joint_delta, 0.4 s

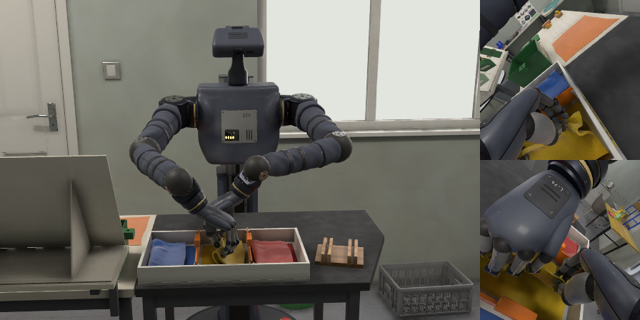R joints 77 16 -74 43 107 -74 -69, 659 -75 59, 0 0 -100, 1 100 0, 0, tips 17 45 122, 22 60 126, 4 57 125, -13 52 122, -27 53 109. L joints 79 14 -86 73 101 -57 -38, 547 -76 59, 0 0 -100, 1 100 0, 0, tips 17 -45 121, 25 -58 126, 4 -55 125, -13 -51 122, -28 -53 110. Torso joints 681. Base. Camera 2064 -86 661, -97 4 -25, 5 100 -1

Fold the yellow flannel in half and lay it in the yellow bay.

R501500504483501492485500t500508496i499488496m500498498r500504500l500504500 L501488502485500498498501t500492496i495510496m500502498r500496499l500496500 B500500500
